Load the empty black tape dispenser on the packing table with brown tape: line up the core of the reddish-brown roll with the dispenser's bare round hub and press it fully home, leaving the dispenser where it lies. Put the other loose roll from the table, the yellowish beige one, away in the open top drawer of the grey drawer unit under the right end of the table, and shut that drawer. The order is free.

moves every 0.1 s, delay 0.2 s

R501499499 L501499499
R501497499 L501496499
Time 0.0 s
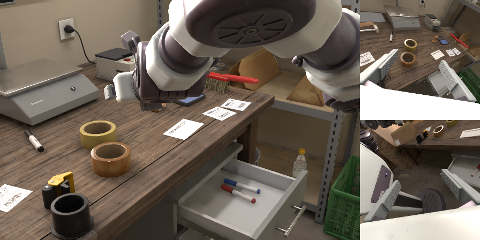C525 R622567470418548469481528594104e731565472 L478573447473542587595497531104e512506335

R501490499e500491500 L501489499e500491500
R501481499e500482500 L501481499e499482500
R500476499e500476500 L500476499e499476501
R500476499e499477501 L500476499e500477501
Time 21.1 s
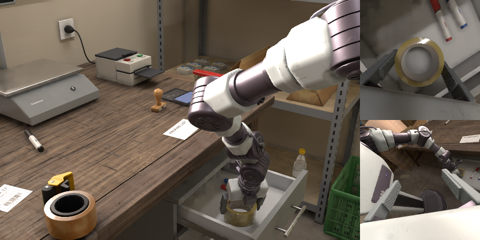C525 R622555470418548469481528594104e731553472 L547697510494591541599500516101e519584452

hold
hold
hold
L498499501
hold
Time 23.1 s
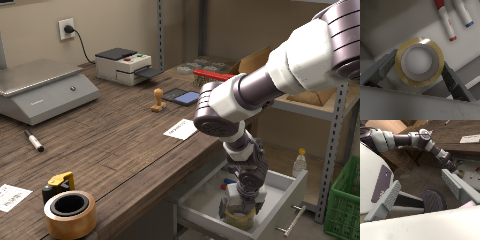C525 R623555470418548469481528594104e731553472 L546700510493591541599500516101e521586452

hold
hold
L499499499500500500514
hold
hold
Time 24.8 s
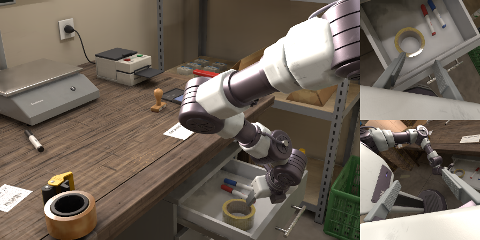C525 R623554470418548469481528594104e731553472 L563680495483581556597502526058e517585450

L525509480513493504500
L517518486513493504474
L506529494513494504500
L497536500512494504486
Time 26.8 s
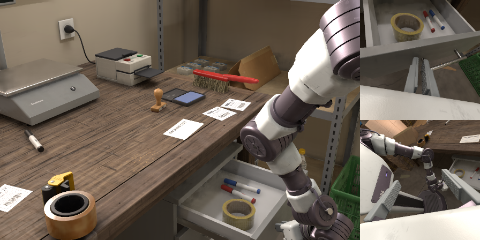C525 R623555470418548469481528594104e731553472 L571695489465556575591500542010e549600452

L479499514
L469499521
L463499526
L458499529
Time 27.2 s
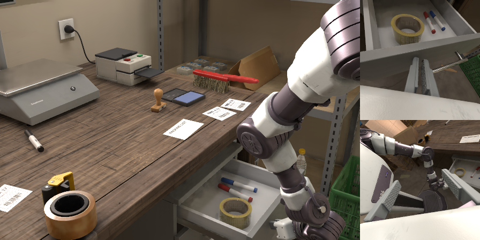C525 R623554470418548469481528594104e731553472 L565695493465556575591500542009e545598454

L457498529
L458498528
L458498528e481494497
L458498528e479499491
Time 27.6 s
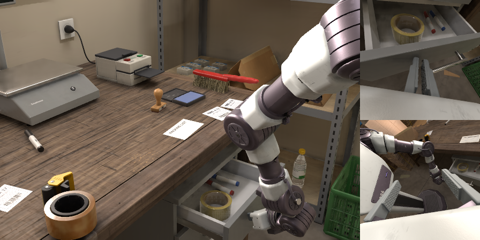C525 R623555470418548469481528594104e731553472 L549695504465556575591500542009e537593455

L458498528e480503486
L458498528e483505484
L459498526e488507484
L466498521e493507487
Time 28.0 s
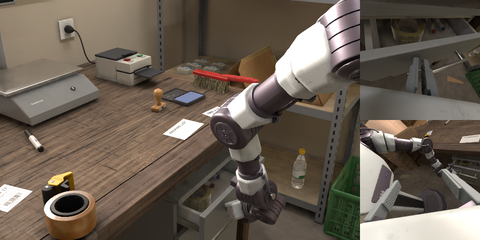C525 R623554470418548469481528594104e731553472 L533695516465556575591500542009e529594450

L477498514e497506491
L489498507
L495498502
hold
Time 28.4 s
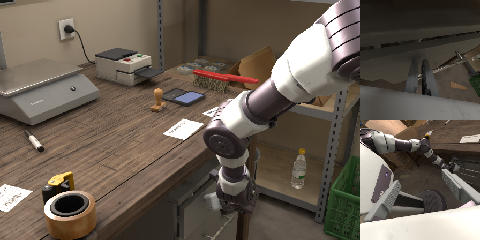C525 R622555470418548469481528594104e731553472 L521695524465556575591500542010e527596447

hold
L499499500
L497499501
L495499502e502504496
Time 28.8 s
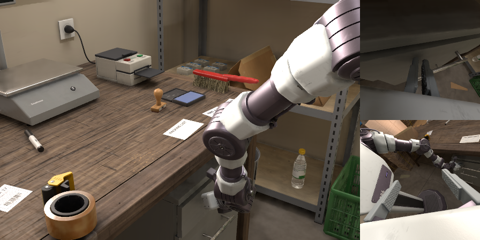C525 R623554470418548469481528594104e731553472 L520695524465556575591500542010e527596447

L495499503e502505495
L495499503
L495499503
L495499503
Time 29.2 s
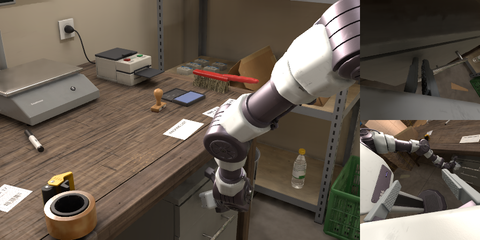C525 R622555470418548469481528594104e731553472 L519695525465556575591500542010e527597445

L494499504
L500499499500500500500
hold
hold
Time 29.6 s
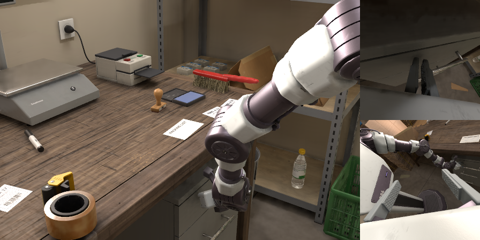C525 R623554469418548469481528594104e731553472 L518695525465556575591500542009e527597445

hold
hold
L499499500
L500499500500500500508
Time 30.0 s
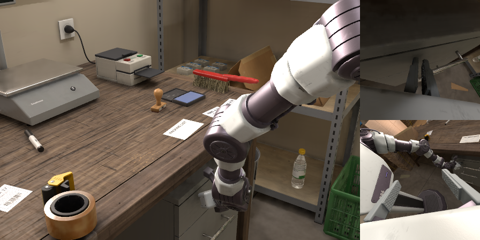C525 R622554470418548469481528594104e731553472 L518695525465556575591500542010e527597445

L506498496
L513498490500499500523
L520498485
L524496482501500500525
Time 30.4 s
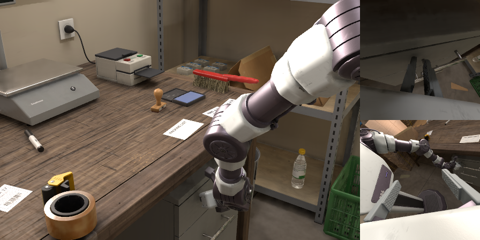C525 R622555470418548469481528594104e731553472 L521695524465556575590500543024e526596445

L525494482
L523493484500500500523
L522493485
L520493485500500500525
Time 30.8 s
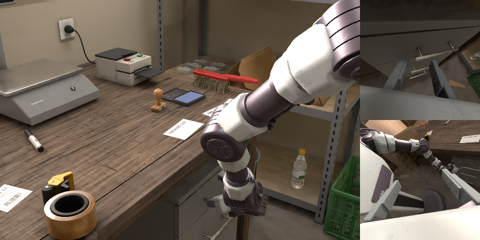C525 R623554470418548469481528594104e731553472 L531693517465556575590500543054e525596445

L521493484
L521492486501500500519e503503498
L520493487e504505497
L516495488
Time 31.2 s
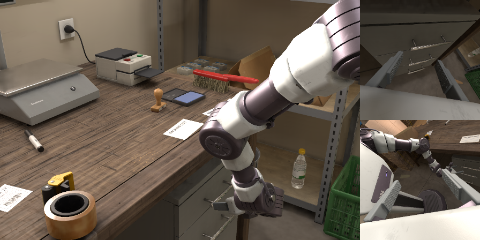C525 R623555470418548469481528594104e731553472 L539690511465556575590500543084e525595446

L510497492
L504498496
L500499499
hold
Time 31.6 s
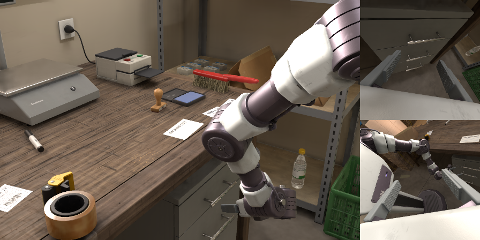C525 R623554470418548469481528594104e731553472 L544689508465556575590500543090e527596445

hold
hold
hold
hold
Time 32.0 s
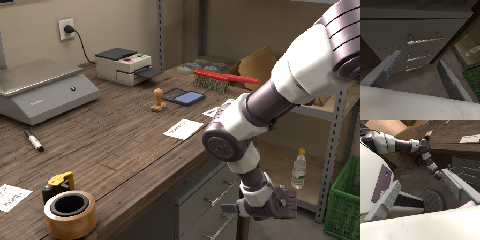C525 R623554470418548469481528594104e731553472 L544689508465555575590500543090e527596446

hold
hold
hold
hold
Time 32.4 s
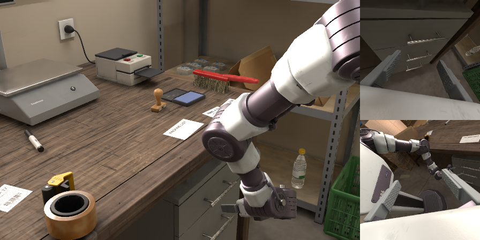C525 R623554470418548469481528594104e731553472 L544689508465555575590500543090e527596446

done
